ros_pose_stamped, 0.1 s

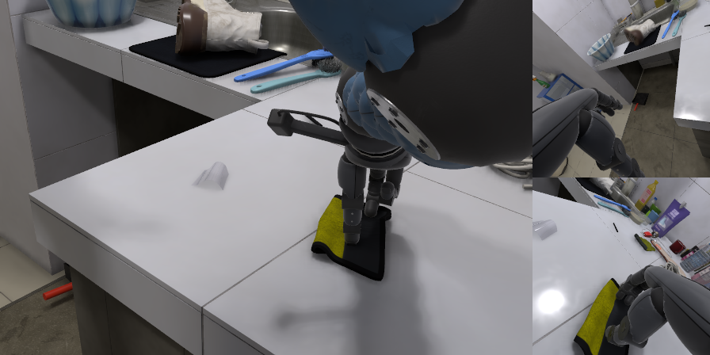R 322 -542 22, 1 0 -100, 93 -38 1, 46, tips 17 15 124, 26 77 125, 6 78 124, -13 40 67. L 361 -41 186, 0 0 -100, -100 0 0, 96, tips 17 13 122, 29 -106 123, 6 -107 125, -18 -107 121. Camera -282 -376 409, 87 -8 -48, -7 -100 4
right_pose: {position: {x: 0.3222, y: -0.5418, z: 0.0221}, orientation: {x: 0.829, y: 0.559, z: 0.002, w: 0.005}}
right_gripper: {position: 0.0462}
right_thumb: {thumb_x: 0.0167, thumb_y: 0.0147, thumb_z: 0.1237}
right_index: {index_x: 0.0263, index_y: 0.0770, index_z: 0.1248}
right_middle: {middle_x: 0.0056, middle_y: 0.0779, middle_z: 0.1245}
right_ring: {ring_x: -0.0131, ring_y: 0.0399, ring_z: 0.0671}
left_pose: {position: {x: 0.3607, y: -0.0412, z: 0.1859}, orientation: {x: 0.707, y: -0.707, z: 0.001, w: 0.000}}
left_gripper: {position: 0.0960}
left_thumb: {thumb_x: 0.0169, thumb_y: 0.0126, thumb_z: 0.1220}
left_index: {index_x: 0.0291, index_y: -0.1060, index_z: 0.1235}
left_middle: {middle_x: 0.0056, middle_y: -0.1069, middle_z: 0.1246}
left_ring: {ring_x: -0.0180, ring_y: -0.1070, ring_z: 0.1210}

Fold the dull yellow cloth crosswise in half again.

right_pose: {position: {x: 0.3200, y: -0.5409, z: 0.0193}, orientation: {x: 0.830, y: 0.558, z: 0.000, w: 0.000}}
right_gripper: {position: 0.0379}
right_thumb: {thumb_x: 0.0167, thumb_y: 0.0179, thumb_z: 0.1237}
right_index: {index_x: 0.0253, index_y: 0.0720, index_z: 0.1248}
right_middle: {middle_x: 0.0056, middle_y: 0.0729, middle_z: 0.1245}
right_ring: {ring_x: -0.0134, ring_y: 0.0400, ring_z: 0.0664}
left_pose: {position: {x: 0.3606, y: -0.0411, z: 0.1861}, orientation: {x: 0.707, y: -0.707, z: 0.001, w: 0.000}}
